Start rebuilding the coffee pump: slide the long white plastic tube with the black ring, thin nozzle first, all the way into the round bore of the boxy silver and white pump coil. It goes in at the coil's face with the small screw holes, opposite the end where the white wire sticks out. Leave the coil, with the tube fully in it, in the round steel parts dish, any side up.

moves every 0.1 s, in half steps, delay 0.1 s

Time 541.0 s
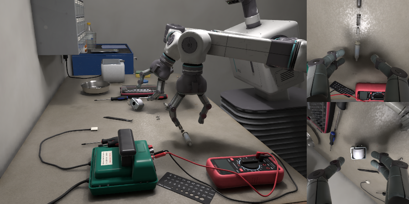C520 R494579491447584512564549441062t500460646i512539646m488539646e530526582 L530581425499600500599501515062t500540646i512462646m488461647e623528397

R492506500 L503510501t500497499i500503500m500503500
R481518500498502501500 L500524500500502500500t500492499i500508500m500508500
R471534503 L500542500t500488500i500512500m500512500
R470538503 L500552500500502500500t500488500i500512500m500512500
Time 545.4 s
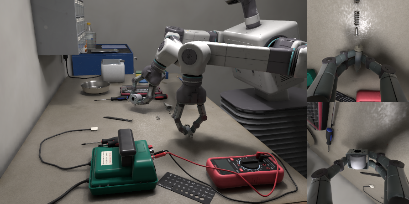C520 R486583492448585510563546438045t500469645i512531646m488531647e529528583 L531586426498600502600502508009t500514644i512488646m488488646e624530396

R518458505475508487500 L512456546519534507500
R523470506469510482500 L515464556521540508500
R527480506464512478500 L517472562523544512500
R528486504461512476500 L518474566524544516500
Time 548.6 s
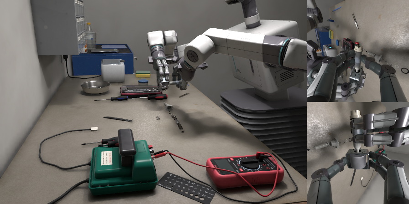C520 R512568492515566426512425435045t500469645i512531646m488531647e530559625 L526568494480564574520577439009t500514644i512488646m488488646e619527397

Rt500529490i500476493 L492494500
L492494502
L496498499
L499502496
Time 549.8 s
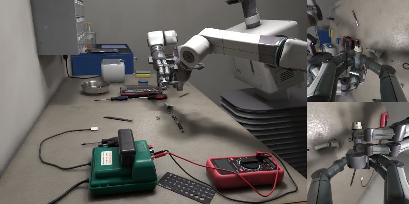C520 R512568491515566426512425435044t500469645i512531646m488530647e530559625 L523568493480564574520577439009t500514644i512488646m488488646e617527398

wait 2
L501496502
L498496501
L496498501
hold
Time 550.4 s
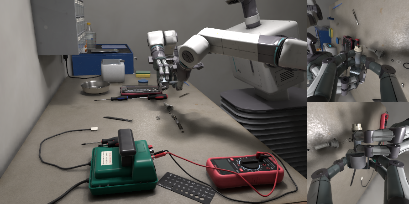C520 R512568492515566426512425435044t500469645i512531646m488530647e530559625 L523568492480564574520577439009t500514644i512488646m488488646e616527398

hold
L501496502
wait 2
Lt500480491i500517492m500517492
Lt500493498i500506498m500506498
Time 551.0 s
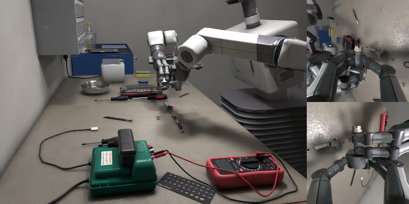C520 R512568492515566426512425435044t500469645i512531646m488530647e530559625 L522568492480564574520577439009t500514645i512488646m488488646e616527398

Lt500501500i500499500m500499500
hold
Lt500501499i500498500m500498500
Lt500501500i500498500m500498500
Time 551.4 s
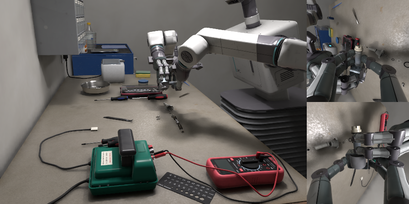C520 R512568492515566426512425435044t500469645i512531646m488530647e530559625 L522568492480564574520577439013t500517645i512486647m488486647e616527398

Lt500505500i500493500m500493500
Lt500509500i500492500m500489500
Lt500507500i500493500m500489500
Lt500503500m500491499
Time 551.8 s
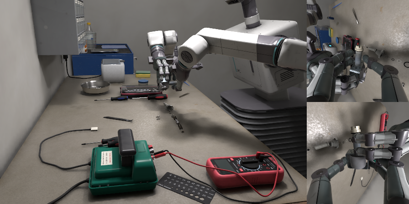C520 R512568492515566426512425435044t500469645i512531646m488530647e530559625 L522568492480564574520577439027t500523645i512480647m488479647e616527398

hold
Lm500497500
hold
L507496502m500500501
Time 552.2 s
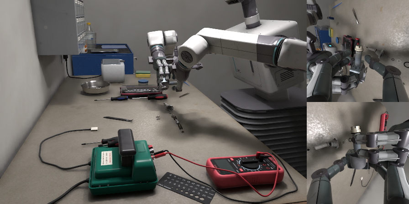C520 R512568492515566426512425435044t500469645i512531646m488530647e530559625 L522568492480564574520577439033t500525645i512477647m488472646e616527398

L516496503m500502500
L533492506m500503500
L550490512m500504500
L561490515
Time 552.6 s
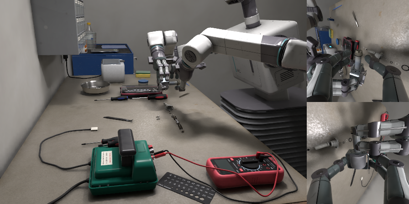C520 R512568491515566426512425435044t500469645i512531646m488530647e530559625 L528567493480564574520577439032t500525645i512477647m488475646e621528397

L559496515
L542518501
L521540485
L498532482
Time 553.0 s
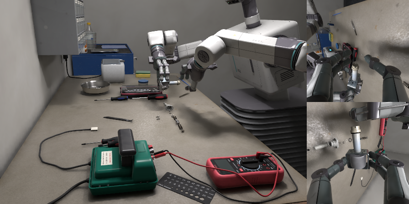C520 R512568492514566426512425435044t500469645i512531646m488530647e530559625 L537571493480564574520577439031t500524645i512477647m488476646e629531396

L484508490
L480494498e473488502
L483494499e474488504
L478496496e475490501
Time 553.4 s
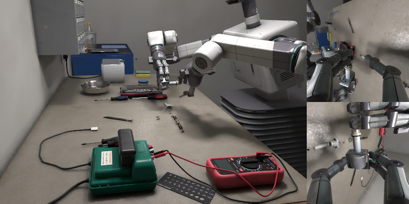C520 R512568492515566426512425435044t500469645i512531646m488530647e530559625 L533572491480564574520577439031t500524645i512477647m488477646e626530396

L473498494
L471498494
L475498495
Ri500476492 L480498496
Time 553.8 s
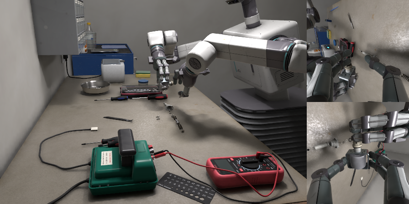C520 R512568491515566426512425435044t500469645i512531646m488530647e530559625 L527573490480564574520577439031t500524645i512477647m488477646e622529397

L487496498
hold
hold
hold
L513488494
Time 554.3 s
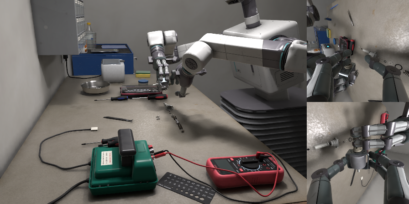C520 R512568492514566426512425435044t500469645i512531646m488530646e530559625 L525573489480564574520577439031t500524645i512477647m488477646e620529397

R503496503 L528476481
R498494507503498501500 L545460457
R489494512507496502500 L554448437
R479490521514490504500 L551442421
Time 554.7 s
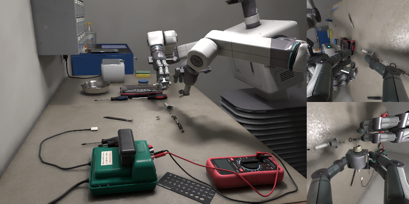C520 R511568492515567427513426434044t500469645i512530646m488530646e530558624 L531568483480564574520577439031t500524645i512477647m488477646e632531396

R470490532521486506500 L543446417
R458486540526482511500 L532460434
R450488547531480513500e485444473 L522472457
R443488553534478517500e486438469 L512484477
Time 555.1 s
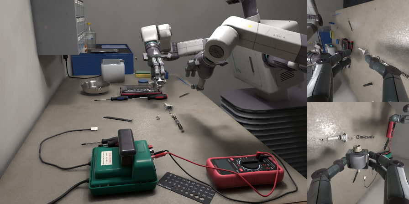C520 R504568499518578440524438426044t500469645i512530646m488530646e527549621 L539558468480564574520577439031t500524645i512477647m488477646e643534396

R444488555537476518500e489442466
R444488555538476520500e491446463
R446488555536476522500e493450463
R446490555535478525500e496456468
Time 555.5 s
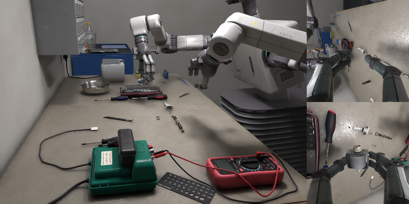C520 R492567510515593465544462418044t500469645i512530646m488530646e525538615 L540558466480564574520577439031t500524645i512477647m488477646e644534397

R447490552533478525500e499460471 L503494503
R446490555532478528500e499464477
R446492555532478528500
R446494556530478530500t500528491i500476492
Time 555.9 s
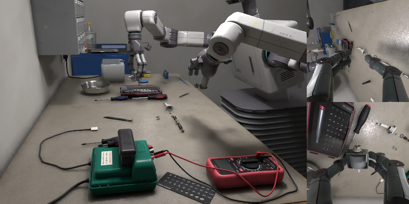C520 R481566522501599489561491421044t500469645i512530646m488530646e525531612 L540557466480564574520577439031t500524645i512477647m488477646e644534397

R444494557528478531500
R447496558527478532500
R449498558525480532500
R449500558523480535500
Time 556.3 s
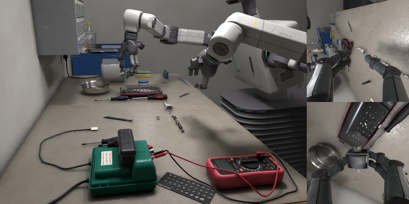C520 R468566534480598508572520433044t500469645i512530646m488530646e526528615 L540557466480564574520577439031t500524645i512477647m488477646e644534397

R447500558521480535500e504494532
R443502558518480536500e503496537
R439504554511484534500
R432512550504488532500
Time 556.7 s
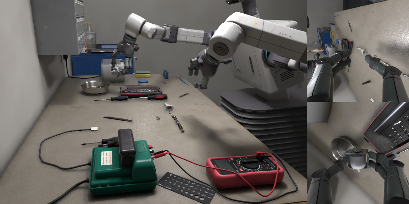C520 R455567546455588516572546448044t500469645i512530646m488530646e527528623 L540557466480564574520577439031t500524645i512477647m488477646e644534397

R431514540496490528500
R436518528490494522500
R441518520486496517500
R457514511487498510500
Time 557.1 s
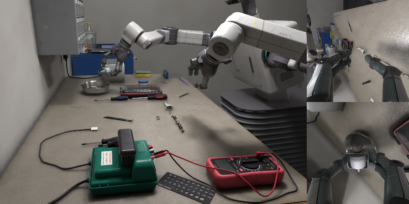C520 R441571553439579511565557450044t500469645i512530646m488530646e528533630 L540557466480564574520577439031t500524645i512477647m488477646e644534397

R473508508490500507500
R489500504493500504500
R499498503
hold
